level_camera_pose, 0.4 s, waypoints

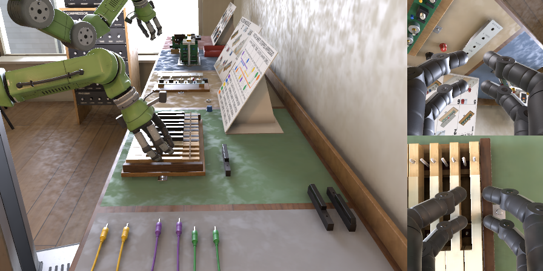R -104 421 826, 51 86 1, 2 0 -100, 16, tips 18 -16 147, 18 16 146, -18 17 147, -18 -17 147. L -219 247 1578, 19 85 49, -66 -26 70, 15, tips 19 16 146, 18 -16 146, -18 -16 146, -18 15 146. Base. Camera 486, 0 42 91, 100 0 0
R474605456551586501502500400016t500500500i500500500m500500500r500500500 L445562644519585549434474570015t500500500i500500500m500500500r500500500 B500500500

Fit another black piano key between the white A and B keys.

R475599457549587501502500400027t500495500i500506500m500505500r500496500 Lt500499500i500501500m500501500r500499499
